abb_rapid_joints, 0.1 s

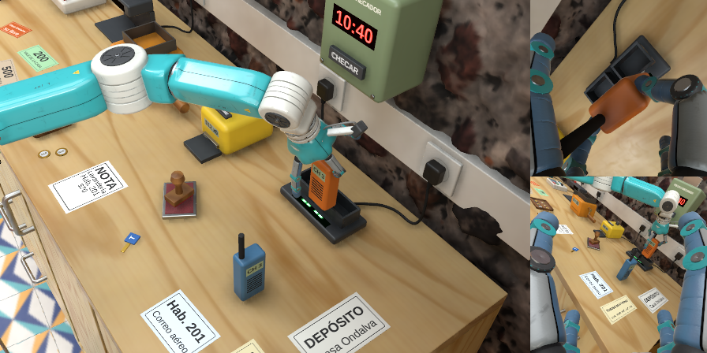R joints 41 24 4 110 105 -80 80, 423 -109 294, -2 100 -7, 94 -1 -34, 126, tips 0 -73 123, 72 0 123, 0 72 123, -72 0 123. L joints 85 56 -68 56 -113 84 -27, 662 459 177, 34 35 -87, 71 -71 0, 45, tips 0 28 122, 75 0 122, 0 -30 122, -76 0 122. Torso joints 454. Camera 662 -336 905, -10 71 -70, 99 16 2
T_ROB_R: MoveAbsJ [41.3,24.4,4.0,110.4,105.3,-80.1,80.2], vmax, fine, tool0;
T_ROB_R: g_MoveTo 126.1;
T_ROB_R: Set_thumb [0.0,-72.5,123.2];
T_ROB_R: Set_index [72.4,0.0,123.3];
T_ROB_R: Set_middle [0.0,72.4,123.3];
T_ROB_R: Set_ring [-72.4,0.0,123.3];
T_ROB_L: MoveAbsJ [85.5,55.8,-68.2,55.7,-113.5,84.0,-27.4], vmax, fine, tool0;
T_ROB_L: g_MoveTo 44.9;
T_ROB_L: Set_thumb [0.0,28.4,121.8];
T_ROB_L: Set_index [75.1,0.0,122.2];
T_ROB_L: Set_middle [0.0,-29.9,122.0];
T_ROB_L: Set_ring [-75.6,0.0,122.1];
Set_torso [454.1];

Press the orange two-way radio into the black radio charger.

T_ROB_R: MoveAbsJ [41.3,24.4,4.1,110.4,105.4,-80.1,80.2], vmax, fine, tool0;
T_ROB_L: MoveAbsJ [87.3,48.8,-68.7,38.8,-113.8,79.3,-36.4], vmax, fine, tool0;
T_ROB_L: g_MoveTo 30.2;
T_ROB_L: Set_thumb [0.0,-4.1,103.1];
T_ROB_L: Set_index [75.0,0.0,122.3];
T_ROB_L: Set_middle [0.0,15.0,91.0];
T_ROB_L: Set_ring [-75.4,0.0,122.2];
